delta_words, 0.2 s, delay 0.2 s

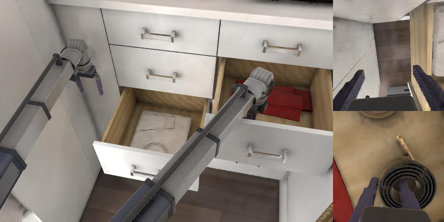R 281 979 745, 0 100 0, -62 0 -79, 34. L -370 978 941, 0 100 0, 97 0 -23, 80. Camera 1735, -3 77 64, 100 4 0

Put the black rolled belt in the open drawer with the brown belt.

R down 4 tipaway 0 close 34 L down 5 away 1 tipaway 0
